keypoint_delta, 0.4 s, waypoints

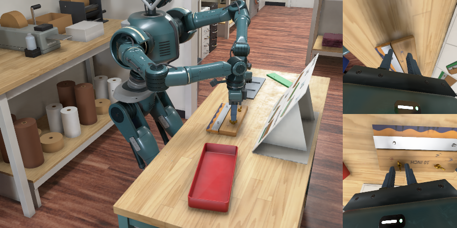R 229 699 1322, 0 100 0, 11 0 99, 27. L 267 699 1486, -7 97 -22, 63 -13 -77, 37. Base. Camera 760, -1 46 89, 100 3 0

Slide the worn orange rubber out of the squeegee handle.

R478493487500505497513494540 L488494505491490467506507522 B500500500
